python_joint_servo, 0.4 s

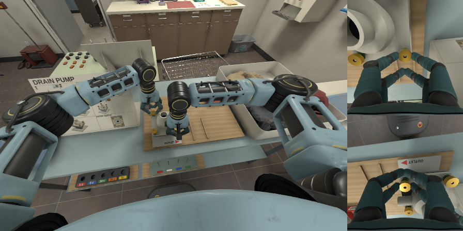R joints 82 33 -90 120 82 -89 2, 362 -63 118, 0 0 -100, 10 99 0, 0, tips 19 -8 126, 19 3 124, -19 18 130, -19 -18 130. L joints 81 18 -85 80 81 -91 -34, 505 37 119, 0 0 -100, 11 99 0, 20, tips 18 18 130, 19 -19 131, -19 -5 126, -19 5 126. Torso joints 714. Base. Head -9 54. Camera 124 -12 584, 57 -9 -81, -15 -99 0
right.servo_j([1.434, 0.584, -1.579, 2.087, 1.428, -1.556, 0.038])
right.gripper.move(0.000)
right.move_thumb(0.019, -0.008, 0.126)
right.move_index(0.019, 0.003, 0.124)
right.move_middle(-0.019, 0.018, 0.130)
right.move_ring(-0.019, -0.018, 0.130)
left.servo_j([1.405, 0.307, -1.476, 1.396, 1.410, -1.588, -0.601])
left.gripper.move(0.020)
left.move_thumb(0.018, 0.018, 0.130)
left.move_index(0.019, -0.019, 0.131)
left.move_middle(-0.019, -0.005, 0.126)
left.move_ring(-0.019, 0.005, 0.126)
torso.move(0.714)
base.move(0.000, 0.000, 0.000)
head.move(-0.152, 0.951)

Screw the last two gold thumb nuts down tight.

right.servo_j([1.447, 0.613, -1.587, 2.094, 1.433, -1.546, -0.406])
right.gripper.move(0.033)
right.move_thumb(0.019, -0.025, 0.131)
right.move_index(0.019, 0.025, 0.131)
right.move_middle(-0.019, 0.027, 0.131)
right.move_ring(-0.019, -0.027, 0.132)
left.servo_j([1.384, 0.337, -1.448, 1.428, 1.384, -1.603, -0.167])
left.gripper.move(0.034)
left.move_thumb(0.018, 0.026, 0.130)
left.move_index(0.019, -0.026, 0.130)
left.move_middle(-0.019, -0.019, 0.129)
left.move_ring(-0.019, 0.018, 0.128)
